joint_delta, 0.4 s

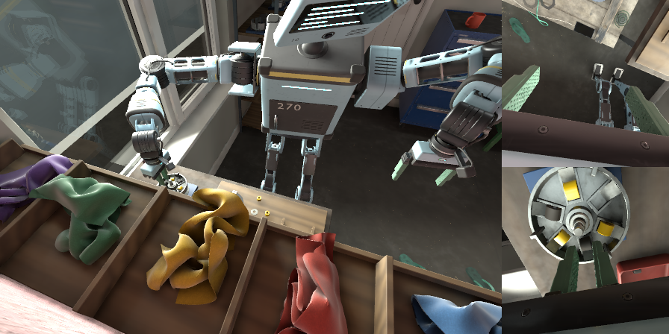R joints 124 79 -118 100 -90 75 -61, 425 -503 916, 0 0 -100, 99 -16 0, 19. L joints -10 127 36 110 120 -80 38, 432 340 1122, 0 0 -100, 0 -100 0, 110. Torso joints 458. Base. Camera 940 -54 1685, -63 -12 -76, -18 98 -1

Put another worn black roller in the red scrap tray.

R480492495492496476496500 B500500500
